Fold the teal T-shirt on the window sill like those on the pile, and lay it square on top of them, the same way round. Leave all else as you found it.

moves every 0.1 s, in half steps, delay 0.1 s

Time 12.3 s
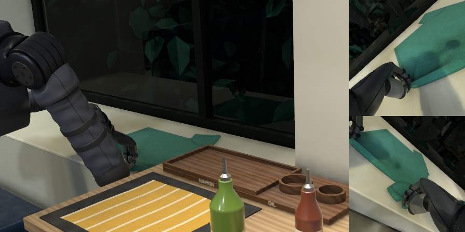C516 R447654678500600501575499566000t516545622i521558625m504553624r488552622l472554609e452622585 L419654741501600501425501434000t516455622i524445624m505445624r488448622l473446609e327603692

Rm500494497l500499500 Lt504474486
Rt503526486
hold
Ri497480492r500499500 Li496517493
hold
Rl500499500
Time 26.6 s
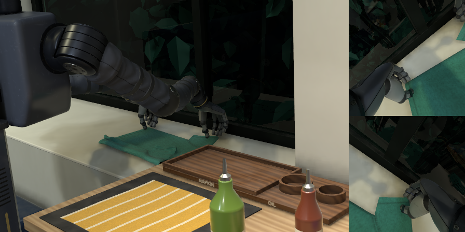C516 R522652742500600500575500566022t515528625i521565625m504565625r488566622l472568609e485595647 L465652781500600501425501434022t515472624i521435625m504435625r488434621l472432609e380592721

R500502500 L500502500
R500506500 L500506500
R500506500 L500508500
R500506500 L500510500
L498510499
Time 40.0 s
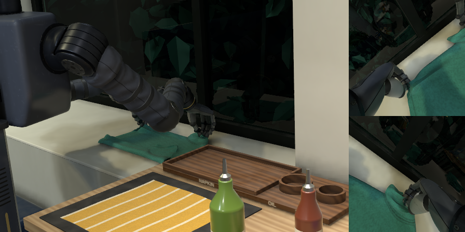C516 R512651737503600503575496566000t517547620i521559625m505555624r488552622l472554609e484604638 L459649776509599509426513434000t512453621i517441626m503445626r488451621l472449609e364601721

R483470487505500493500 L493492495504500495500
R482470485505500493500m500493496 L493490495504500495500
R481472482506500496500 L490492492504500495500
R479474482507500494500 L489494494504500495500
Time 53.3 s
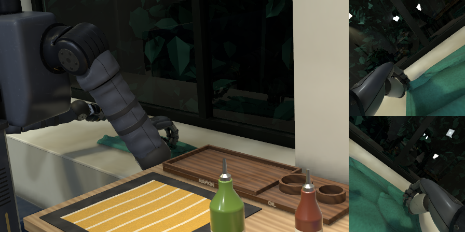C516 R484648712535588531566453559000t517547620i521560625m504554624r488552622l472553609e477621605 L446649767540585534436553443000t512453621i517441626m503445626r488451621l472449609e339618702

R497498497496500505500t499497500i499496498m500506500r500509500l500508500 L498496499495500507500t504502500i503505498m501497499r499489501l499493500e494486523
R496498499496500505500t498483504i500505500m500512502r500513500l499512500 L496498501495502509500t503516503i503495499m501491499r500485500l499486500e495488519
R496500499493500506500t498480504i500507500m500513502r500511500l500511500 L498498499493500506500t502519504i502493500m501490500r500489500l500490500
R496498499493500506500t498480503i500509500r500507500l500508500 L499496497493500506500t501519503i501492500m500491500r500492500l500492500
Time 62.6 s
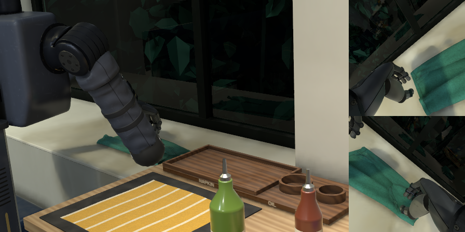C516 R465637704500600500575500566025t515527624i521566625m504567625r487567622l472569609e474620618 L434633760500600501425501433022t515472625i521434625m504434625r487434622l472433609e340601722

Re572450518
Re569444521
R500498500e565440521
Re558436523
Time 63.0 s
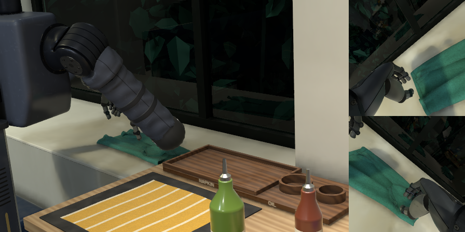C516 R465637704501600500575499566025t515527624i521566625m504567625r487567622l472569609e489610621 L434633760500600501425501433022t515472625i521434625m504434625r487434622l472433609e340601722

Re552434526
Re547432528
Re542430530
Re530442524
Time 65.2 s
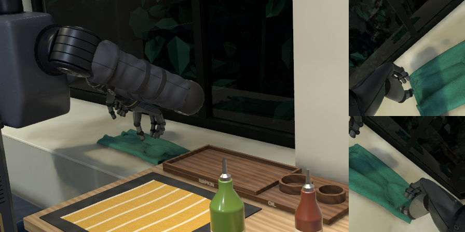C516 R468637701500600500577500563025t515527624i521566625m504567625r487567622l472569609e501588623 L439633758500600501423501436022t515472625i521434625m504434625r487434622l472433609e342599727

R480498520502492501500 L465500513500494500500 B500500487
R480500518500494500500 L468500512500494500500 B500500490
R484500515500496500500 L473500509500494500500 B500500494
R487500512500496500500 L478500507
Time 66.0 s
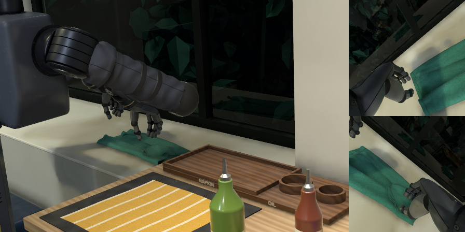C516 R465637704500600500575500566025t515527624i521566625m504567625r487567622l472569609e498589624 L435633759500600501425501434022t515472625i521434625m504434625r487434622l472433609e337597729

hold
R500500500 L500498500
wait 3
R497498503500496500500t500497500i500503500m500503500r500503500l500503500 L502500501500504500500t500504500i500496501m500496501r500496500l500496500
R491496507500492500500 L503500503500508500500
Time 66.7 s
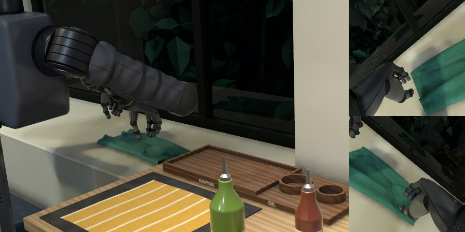C516 R465637704500600500575500566025t515527624i521566625m504567625r487567622l472569609e498589624 L434633760500600501425501434022t515472625i521434625m504434625r487434622l472433609e337596729

R487494512500490500500m500502500 L506500507500512500500i500497500
R484494515500486500500 L508500507500516500500m500499500
R480492520500482500500 L510500508500520500500l500499500
R475492523500480500500 L512500509500524500500
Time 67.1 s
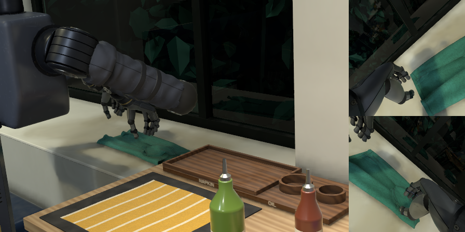C516 R462636706500600500570500572030t515524624i521569625m504569625r487570622l472572609e497588626 L435633761500600501420501441030t515476625i521431625m504431626r487430622l472429609e337595730

R471492528500476500500 L513502511500528500500
R469492531500474500500 L513504511500532500500
R467492533500472500500e494486521 L515502512500532500500
R467494531502472501500e494484521 L514504509500532500500
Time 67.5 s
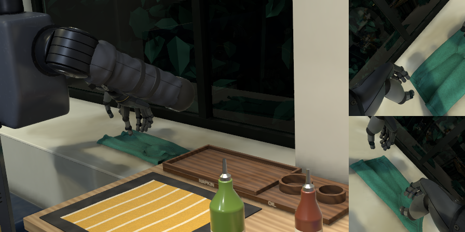C516 R456634712500600500556500583030t515524624i521569625m504569625r487570622l472572609e495587630 L438634763500600501409501459030t515476625i521431625m504431625r487430622l472428609e339593732

R469496531502472501500 L514504509500534500500
R471498532500472500500 L512504509498534499500
R469498533500472500500 L512504509498532499500
R469498533500472500500 L512506507500532500500
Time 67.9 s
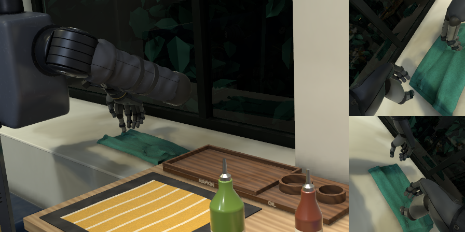C516 R450634719501600500538500593030t515524624i521569625m504569625r487570622l472572609e493584635 L441634765500600500402500482030t515476625i521431625m504431625r487430622l472428609e343591734

R471498532502472501500 L511506506500534500500
R471498532502472501500 L509506505500534500500
R469500531499472502500 L507506505501532498500
R469500533499472502500 L508508503500532500500
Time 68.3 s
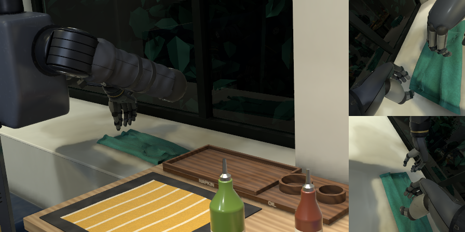C516 R444633725500600500520500598030t515524624i521569625m504569625r487570622l472572609e490582639 L443636766500600500400500504030t515476625i521431625m504431625r487430622l472428609e349591735

R470502536502472501500e481486527 L507508505500532500500
R471504538502472501500 L508508503500532500500
R469508538502472501500 L506508502500532500500
R469510538500472500500 L504510499500534500500
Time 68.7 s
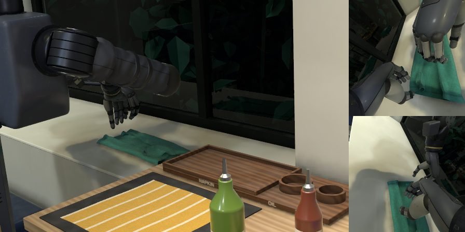C516 R437634733500600500498500600030t515524624i521569625m504569625r487570622l472572609e486579645 L444637767501600500404501528030t515476625i521431625m504431625r487430622l472428609e356590736

R472512537500472500500 L504512501502534501500
R472514535502472501500 L506514502502532501500
R476518532502472501500 L506516500499532502500
R479518528500472500500 L504516499499532502500
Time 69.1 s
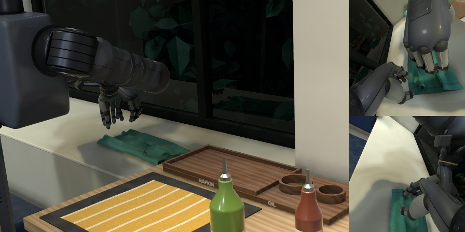C516 R430637742500600500475500597030t515524624i521569625m504569625r487570622l472572609e478579651 L446640768501600500416500554030t515476625i521431625m504431625r487430622l472428609e365589737

R484520522500474500500 L502516501500524500500
R488522515502478501500 L502514501500516500500
R492524510502482501500 L503512499
R495522509502484501500 L503510499
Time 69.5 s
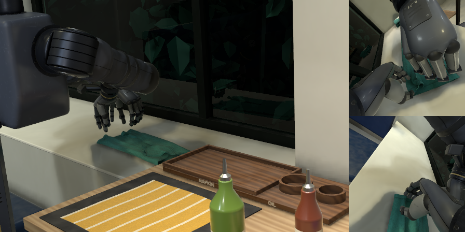C516 R426641747500600500457500590030t515524624i521569625m504569625r487570622l472572609e471580655 L446644768500600499427501568030t515476625i521431625m504431625r487430622l472428609e373587736

R496520505500488500500 L501508498
R497514503500492500500 L500506500
R499508502
hold
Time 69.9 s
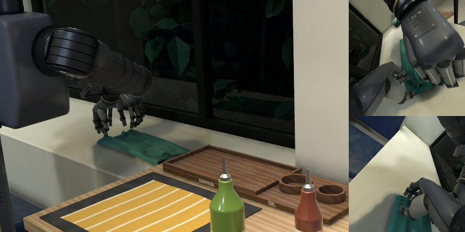C516 R425645748500600500449500586030t515524624i521569625m504569625r487570622l472572609e467582656 L447645768500600500427500569030t515476625i521431625m504431625r487430622l472428609e374587736

hold
hold
R501502498 L500504500
R501508498 L500508500
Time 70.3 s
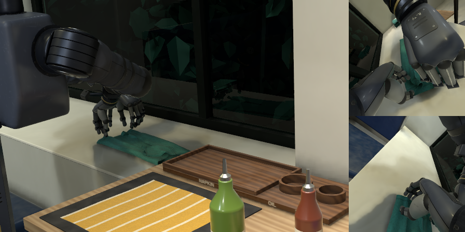C516 R425646748500600500448500585030t515524624i521569625m504569625r487570622l472572609e466582656 L447646768500600500427500569030t515476625i521431625m504431625r487430622l472428609e374587736

R501512498 L501512498
R501514498 L503514499
R502514501501498498500 L502514501
R502514501 L500514500
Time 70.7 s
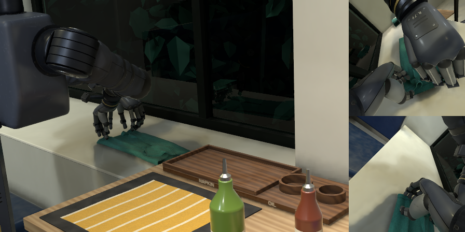C516 R425649748500600500448500585030t515524624i521569625m504569625r487570622l472572609e466583656 L447649768500600500427500569030t515476625i521431625m504431625r487430622l472428609e375588735

R501512498 L501512498502500501500
R501510498 L501510498
L502506501
hold
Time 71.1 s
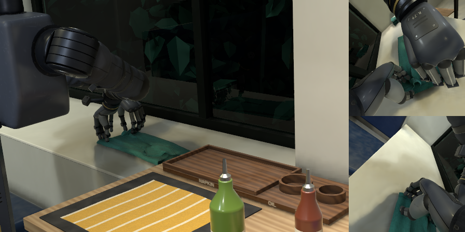C516 R425651748500600500447500585030t515524624i521569625m504569625r487570622l472572609e464584655 L447651768500600500427499569030t515476625i521431625m504431625r487430622l472428609e376588734

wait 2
R500502500
L500504500
R500502500 L500508500
R500502500 L501508498
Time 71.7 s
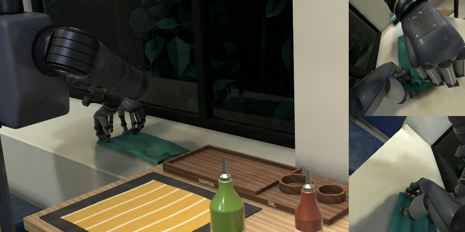C516 R425651748500600500447500585030t515524624i521569625m504569625r487570622l472572609e464585655 L447651768500600500427499569030t515476625i521431625m504431625r487430622l472428609e377588734

R501504498 L498508499
L498508499
R500502500 L500508500
R500502500 L500510500
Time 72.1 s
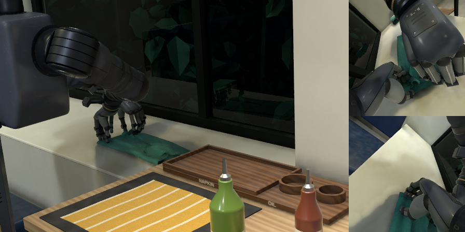C516 R425652748500600500447500585030t515524624i521569625m504569625r487570622l472572609e464585655 L447653768500600500427500569030t515476625i521431625m504431625r487430622l472428609e378589734

R500504500 L500512500
Li499499501
R499504502
R499506502 L498508499m500498501
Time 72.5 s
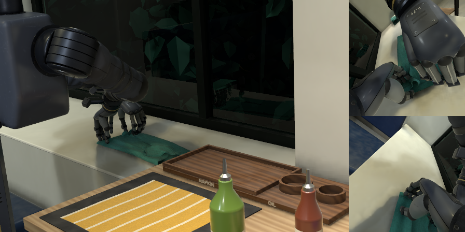C516 R425652748500600500447500585030t515524624i521569625m504569625r487570622l472572609e464585655 L447653768500600500427500569029t515476625i521432625m504432625r487430622l472428609e378589734

R502506501t500504500i500499500m500499500r500495500l500494500 Lt500496499i500501500m500500501r500506500l500506500
R503504499t501510498i500496499m500498499 L501510498t500491498i500503499m500502500
R503504497t502519495i500492498m500495499 Lt501485496i500506498m500503499
R505506498t503525491i499487497m500493498r500497500 L501510498t502480494i500509497m500505498r500502500l500502500
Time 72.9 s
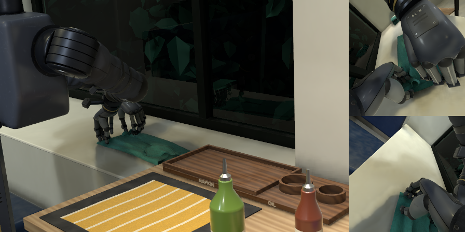C516 R425653748500600501447500585026t515527624i521568625m504568625r487566622l472568609e463585655 L447653767500600500427500569025t515473624i521433625m504433625r487435622l472432609e378589734

R505504498t503525490i499486496m500492498l500499500 L501508498t502477491i500512496m500506498r500501500l500502500
R503504497t501515494r500497500l500498500 L501506498t502483494i500510498m500505499r500502500
R503504497t501509497i500492498m500496499r500497500l500496500 L501506496t501487494i499510497m500505499r500502500l500502500
R503506497t500506498i500493498m500497500r500496500l500496500 L501508496t501489496i499509498m500503500r500503500l500502500
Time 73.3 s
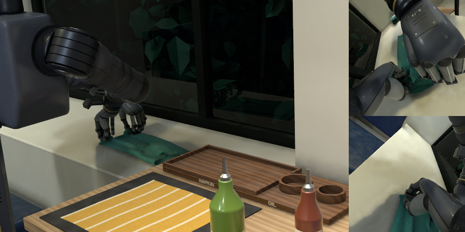C516 R426653747500600500447500585000t517546618i520560623m504561623r487563622l472566609e464586655 L448654767500600500427500569001t517455619i521440623m504438623r487437622l472435609e378589734

R503506497t500504499i500493499l500497500 L501508496t501488495i499510497m500504500r500503500l500504500
R503508497t500502500i500494499r500497500l500497500 L503508497t501491497i500509498m500502500r500503500
R504508495t500503499i500493498m500498500 L503510497t501489496i500510498m500503500r500503500l500503500
R506508496t500502500i500494499r500498500l500498500 L504510495t501491497i500509498l500502500
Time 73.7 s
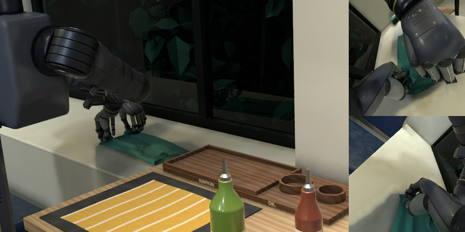C516 R426653747500600501447499585000t517546619i520560624m504559623r487560622l472561609e465586654 L448654767500600500427500569000t516456620i520440624m504441623r487440622l472438609e378589733

R506510496t500505498i500492498m500498500r500498500 Lt501488495i500509497m500503499r500502500l500502500
R506510496t500506498l500499500 L501510496t501489496m500503499r500502500
R507510494t501513494i500488496m500495499r500498500l500499500 L501510496t501485494i499511496m500504499
L501510496t501484493i499512496l500501500
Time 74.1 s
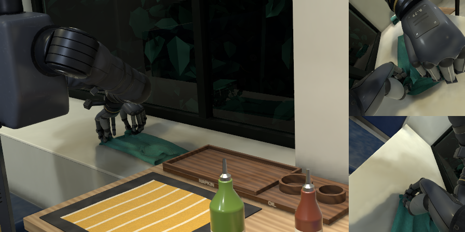C516 R426653746500600501447499585000t517546620i521559625m504558624r487557622l472559609e466586654 L449654766500600500427500569000t517457621i521441624m504442623r487443622l472441609e378589733

R506510496t502519491i499485494m501494498l500499500 L503512497t502479489i499515494m501505498r500501500
R506510496t502520490i499484494m501494497r500499500l501498500 L503512497t502478489i499516494m501506498r500501500l500502500
R507510494t502520489i499483493m501493497r500499500 L504512495t503477488i499517494
Rt502520489m500493497r500498500 Lr500501500
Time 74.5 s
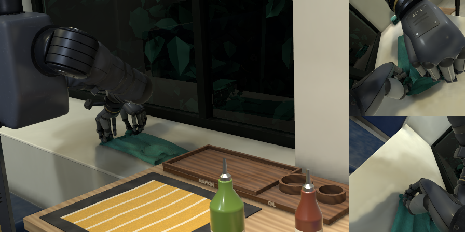C516 R427653746500600501447499585000t517547620i521559625m504557624r487556622l472558609e467586653 L449654765500600500427500569000t516456621i520441624m504444623r487444622l472442609e379590733

R506510496t502520489i498482493l500499500 L501512496t503476488m500506498r500502500
R506510496m500493497 L501512496i500518493l501501500
R506510496t502520489 Lt503475487m500506497
Rm500493497l500499500 L501512498t503475487i500519493m500507497r500501500l500502500
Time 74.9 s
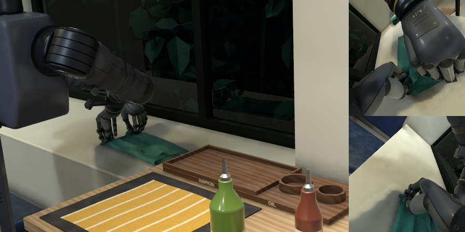C516 R428653745500600501447499585000t517548620i523559625m504556624r487554622l473556609e468587653 L450653765500600500427500569000t516456621i520441625m504445624r487446622l472444609e378590733

Ri497482493r500499500 Lr500501500
Li500519492
Rt502521489m501493497 Lt503474486r500501500l500501500
Li499519492m501506497r500501500
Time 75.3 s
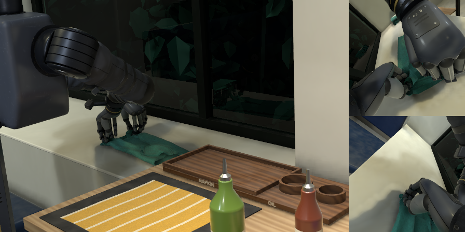C516 R428653745500600501447499585000t516548620i520559625m504556624r487553622l472555609e468587653 L450653764500600500427500569000t517456622i521442625m503446624r487447622l472446609e378590733

Ri500481492m501493497
Rm500492497
Rl500499500
R505508498 L500508500
R506502496r500499500 L501504498
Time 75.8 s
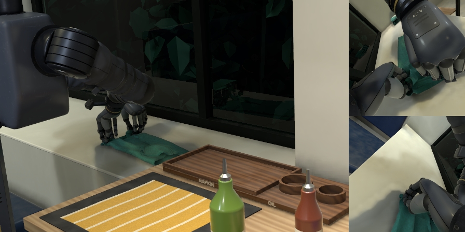C516 R428653745500600501447499585000t516548620i521559625m504556624r487553622l472555609e468587652 L450653764500600500427500569000t517456622i522442625m504446624r487448622l472446609e378590733

R507494494t503521488 L504494495
R509482493 L505484491
R510474489 L509474488t502474486
R511470487 L509470486500498500500m500506497
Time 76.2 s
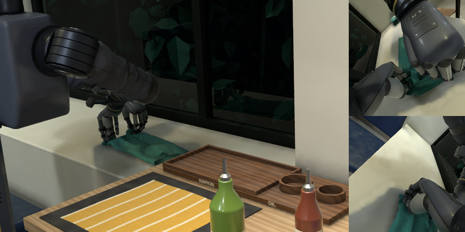C516 R430651743501600500447500585000t516548620i521559625m503555624r487552622l472554609e471586652 L451651763500600500427499569000t517455621i522442626m504446624r487448622l472446609e377590733

R510470484501500503500 L511470487
R512472485 L512472485r500501500
R514474484 L514472484i497520491l500501500
R514474484 L513474483500498500500
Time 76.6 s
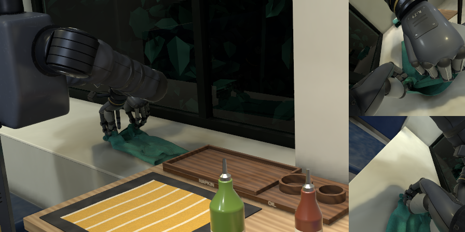C516 R432644740500600501447499585000t516548620i521559625m503555624r487552622l472554609e478584649 L454645760500600500427499568000t517454621i522441626m503446624r487449622l472446609e375590734

R515474482 L515476482
R516476480502502501500 L516476480
R516478480 L516476478i504521492
R516480478 L516478480500498500500
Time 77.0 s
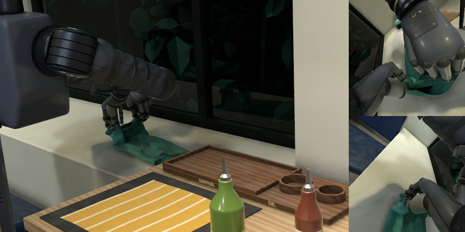C516 R435639736499600502448498586000t516548620i521559625m503555624r487552622l472554609e484582645 L457639756500600500426499567000t515454621i516441625m503447623r487449622l472447609e375590734

R515482482499500502500 L514484484
R511488487e517490489 L511488487m501507497
R505494491 L507492492
R501498496
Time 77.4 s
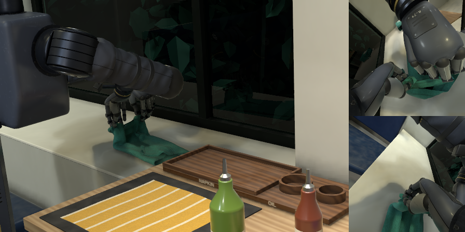C516 R438636733499600502448497586000t516548620i521559625m503555624r487552622l472554609e489581642 L460636753499600500426499567000t517454621i520441626m503447624r487449622l472447609e376589734

hold
L500500500
hold
R501498498 L501498496
R504494495 L504494495
R508488490502500501500 L507490492
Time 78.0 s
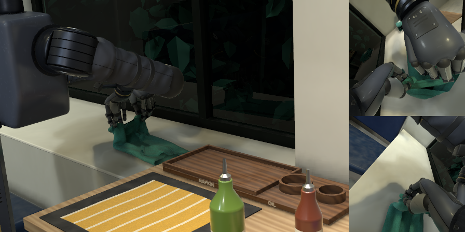C516 R438636733498600502448498586000t516548620i521559625m503555624r487552622l472554609e489580642 L460636753500600500425499567000t517454621i520441626m503447624r487449622l472447609e376589734

R510484484 L511486487500498500500
R514482480502500501500 L514482480
R517480476502500501500 L517480476499498502500
R518480475503500503500 L520480475
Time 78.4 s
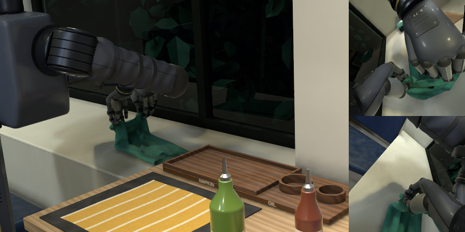C516 R441632730498600503448496585000t516548620i521559625m503555624r487552622l472554609e493579638 L462633750500600500425499566000t517454621i520441626m503447624r487449622l472447609e377589734

R520482473 L521482472502498501500
R522488470504500501500 L522486470502498501500
R520492469 L522490470t503475486
R522498470501500503500 L521494472500498500500
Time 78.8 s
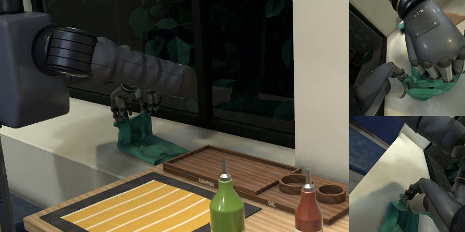C516 R445629724497600506448493585000t516548620i521559625m503555624r487552622l472554609e499579632 L467629744498600501424498565000t517454621i520441626m503447624r487449622l472447609e379589733

R524502470501500503500 L521500472502496501500
R524504470503500503500 L522504470
R522506468504498501500e521502461 L524506468
R522508468504498501500e520498463 L524506468499498502500e515500493
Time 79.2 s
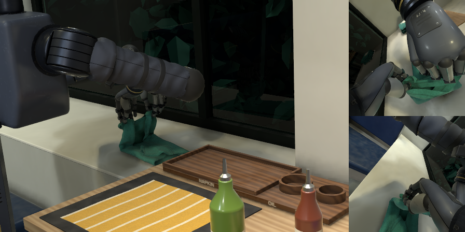C516 R450629718495600508448491585000t516548620i521559625m503555624r487552622l472554609e503580624 L472629738498600502423497563000t517454621i521441626m503447624r487449622l472447609e382590732

R524510468 L522508468
R524512468501500503500 L522508470502498501500
R522512470503500503500 L522512470502498501500
R521512472 L522512470
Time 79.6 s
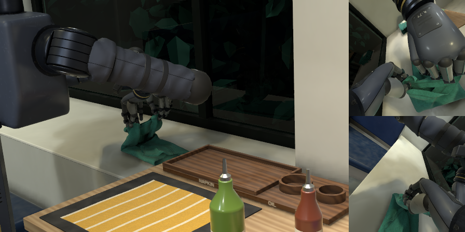C516 R454630712494599510448489585000t516548620i521559625m503555624r487552622l472554609e507580616 L476630732497600501422497563000t517454621i521441626m503447624r487449622l472447609e386590730

R521516472504500501500 L521514472500498500500
R519520471 L520518473500496500500
R519522473503500503500 L519522473
R520522473 L519522473502498501500
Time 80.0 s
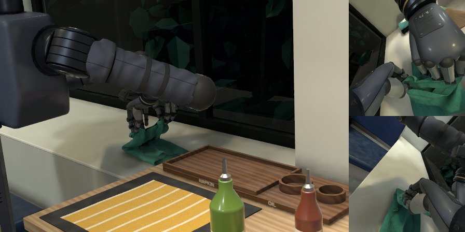C516 R460634705493599512448486584000t516548620i521559625m503555624r487552622l472554609e509582607 L481634725496600502421496561000t517454621i521441626m503447624r487449622l472447609e389592727

R520522473504500501500 L520522475502498501500
R519522473504500501500 L520522475
R519524473 L518524475502498501500
R520522475502500501500 L518522475
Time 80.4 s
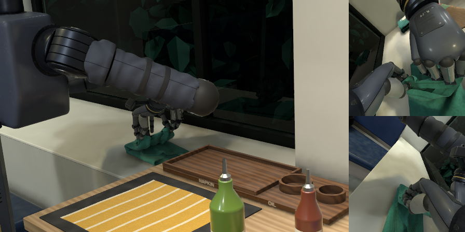C516 R463638700491599515448483584000t516548620i521559625m503555624r487552622l472554609e510583600 L485638720496600503420495560000t517454621i521441626m503447624r487449622l472447609e393594723

R520520475504500501500 L518522475500498500500
R519520477 L516520478500498500500
R513516481501500503500 L513518481
R510512484501500503500 L509512486502498501500
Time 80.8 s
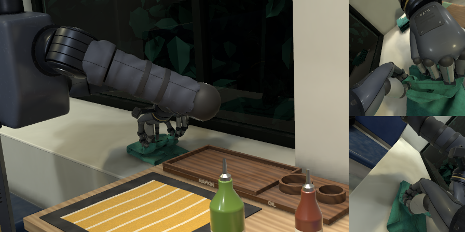C516 R468643694490598517448481583000t516548620i521559625m503555624r487552622l472554609e510584593 L490643714495600503419494559000t517454621i521441626m503447624r487449622l472447609e396595720

R508508490 L508510490
R507506494 L505506493
hold
hold
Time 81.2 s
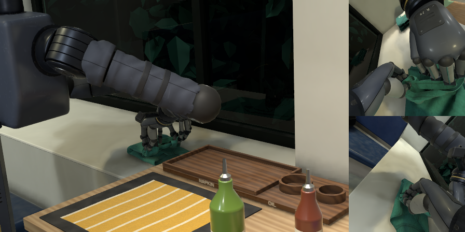C516 R470646692489598517449480583000t516548620i521559625m503555624r487552622l472554609e510585590 L491646712494600504419493558000t517454621i521441626m503447624r487449622l472447609e398596718

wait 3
Rt503518490i499483493m501494497r500501500l500501500 L502500501t502478489i499519493m501505498r500499500l500499500
R501500498499500497500t501503498i500492497m501501499r500507500l499506500 L503500499498500499500t500494496i500509496m501498499r500493500l499493501
Rt499486503i500503499m501508500r500511500l500511500 L503500497498502499500t499512502i501497499m501490501r500486501l500489500
R503500499496500499500t499480504i500507500m500511501r501508499l500509500 L503500497t498518503i501493499m500487501r500489500l501487500
